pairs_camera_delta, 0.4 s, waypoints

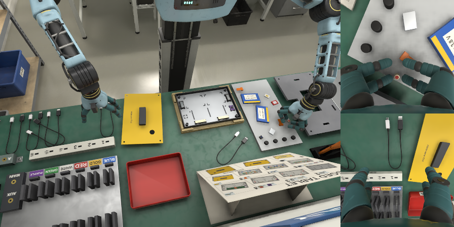R -265 0 790, -5 51 86, 98 -15 14, 112, tips 19 -66 131, 19 66 131, -19 66 131, -19 -66 131. L 537 50 952, -21 63 75, -67 -65 35, 17, tips 19 16 109, 19 -16 109, -19 -16 109, -19 16 109. Base. Camera 1631, 5 -51 -86

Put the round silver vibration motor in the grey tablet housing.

R: position x=-1 y=+0 z=+0 thumb thumb_x=+0 thumb_y=+0 thumb_z=+0 middle middle_x=+0 middle_y=+0 middle_z=+0 ring ring_x=+0 ring_y=+0 ring_z=+0 | L: position x=-1 y=+1 z=+1 rotation rx=-0.2 ry=+0.3 rz=+0.9 grip=-12 thumb thumb_x=+0 thumb_y=-7 thumb_z=+0 index index_x=+0 index_y=+7 index_z=+0 middle middle_x=+0 middle_y=+7 middle_z=+0 ring ring_x=+0 ring_y=-7 ring_z=+0 | base forward=+0 left=+0 turn_left=+0.0
